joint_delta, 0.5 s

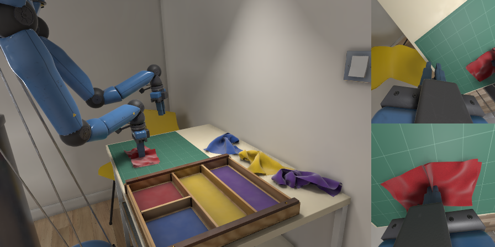R joints -38 12 85 0 -97 39, 416 53 807, 0 0 -100, -1 -100 0, 2. L joints 4 26 87 0 -108 -49, 595 249 933, 9 0 -100, -71 -70 -6, 12. Torso joints 712. Base. Camera 195 -1021 1286, 37 88 -31, 91 -41 -7

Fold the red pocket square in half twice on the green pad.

R500499515499485500499 L500500501500499500500 B500500500
